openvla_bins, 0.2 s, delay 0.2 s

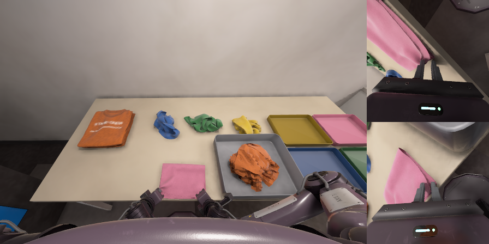R 99 363 651, -7 14 99, 60 79 -7, 16. L -131 357 658, 13 13 98, -76 64 1, 17. Base. Head 0 50. Camera 761, -1 -64 -77

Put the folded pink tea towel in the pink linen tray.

131 130 126 128 128 128 42 126 130 126 128 128 128 46 128 128 128 128 128
